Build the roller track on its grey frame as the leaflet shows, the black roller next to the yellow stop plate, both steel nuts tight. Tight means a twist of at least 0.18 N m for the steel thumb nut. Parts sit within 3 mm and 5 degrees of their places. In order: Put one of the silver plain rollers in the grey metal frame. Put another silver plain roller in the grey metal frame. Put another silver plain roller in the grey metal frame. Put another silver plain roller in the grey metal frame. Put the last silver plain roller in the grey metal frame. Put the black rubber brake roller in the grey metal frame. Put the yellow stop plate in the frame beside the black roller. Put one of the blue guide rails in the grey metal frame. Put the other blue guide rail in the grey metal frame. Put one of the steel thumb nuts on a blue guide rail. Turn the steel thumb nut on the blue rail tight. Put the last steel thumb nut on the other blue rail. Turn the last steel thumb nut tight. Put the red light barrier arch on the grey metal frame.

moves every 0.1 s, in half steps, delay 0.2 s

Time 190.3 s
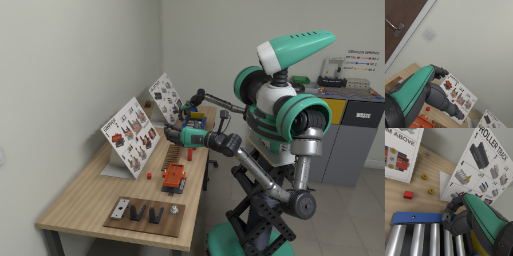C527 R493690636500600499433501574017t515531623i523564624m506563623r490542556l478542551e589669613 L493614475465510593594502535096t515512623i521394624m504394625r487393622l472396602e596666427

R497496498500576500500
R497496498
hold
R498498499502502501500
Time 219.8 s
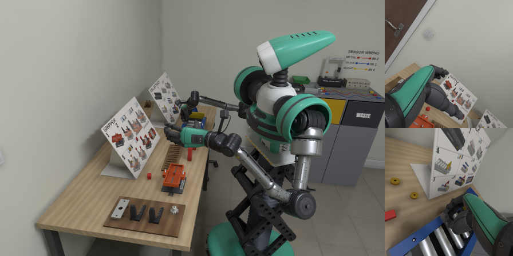C527 R493689636499600500461499592006t504539621i524563625m505558624r490543556l478541551e586662623 L493614475465510593594502535096t515512623i521394624m504394625r487393622l472396602e596666427

Rt508488503i499505500m500510501r500497508l501498506
Rt507485503i500508500m500512501r500498506l501498507
Rt509486503m500510501
Rt509489501i500504500m500505500r500500502l500500504
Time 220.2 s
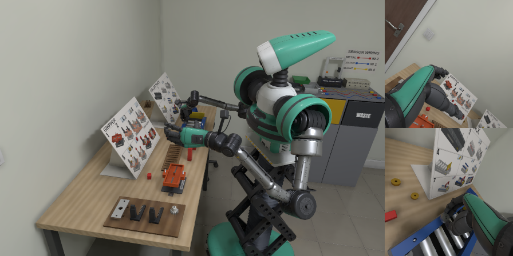C527 R492689635499600500461499592023t509529624i524567625m506567625r490540562l479539556e585662623 L493614475465510593594502535096t515512623i521394624m504394625r487393622l472396602e597666427

Rt505496500m500501500r500500502l500500502
Rt501500500r500500502
R502500501498488499500r500500502
R500500500498458499500
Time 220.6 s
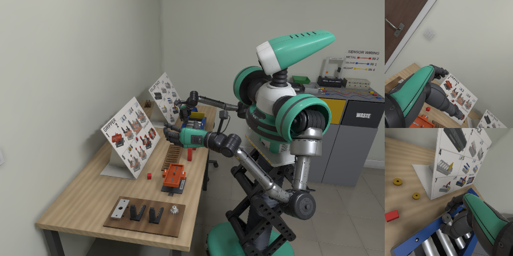C527 R492689635499600500461500592036t516521624i524571625m506572625r490541564l479539560e585662623 L492614475465510593594502535096t515512623i521394624m504394625r487393622l472396602e596666427

R502500501500428500500
R502500501502414501500
R502500501500412500500e557454525
R502500501500412500500
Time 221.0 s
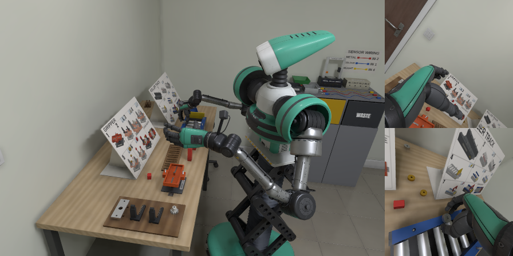C527 R492690635500600500428500569034t515522625i524571625m506571625r490540566l479539560e594658626 L492614475465510593594502535096t515512623i521394624m504394625r487393622l472396602e596666427

R501498503499426502500
R499498502498456503500
R499498502499484502500
hold
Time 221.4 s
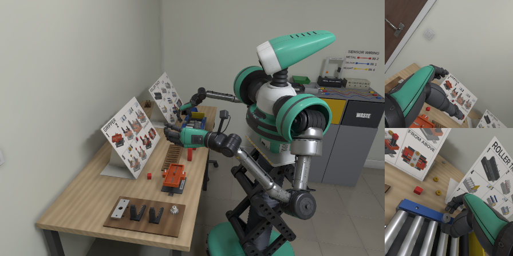C527 R492690636500600500404500528034t515522625i524571625m506571625r490540566l479539560e600650630 L492614475465510593594502535096t515512623i521394624m504394625r487393622l472396602e597666427

hold
R503500499
Rt500504500i500498500m500497500
Rt500509500i500492500m500492500
Rt500513500i500488500m500488500
